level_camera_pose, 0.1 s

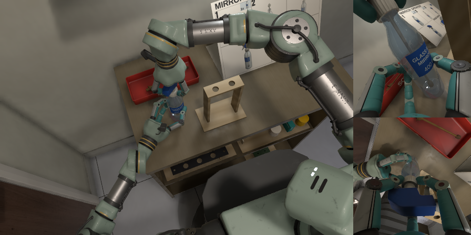R -79 688 415, 0 100 0, 93 0 38, 27, tips 0 -27 145, 16 8 145, -15 10 145. L -99 797 422, 48 0 88, 88 0 -48, 39, tips 0 49 146, 7 -16 139, -8 -16 139. Base. Camera 883, -9 90 42, 99 10 0
R480672354500600500593500538027t500500500i500500500m500500500 L475699355548500588588500452039t500500500i500500500m500500500 B500500500

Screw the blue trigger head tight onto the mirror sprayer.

R480672353500600500600500492012t500525487i465484474m531480475 L475699355548500588588500452024t500461488i488519488m512518489
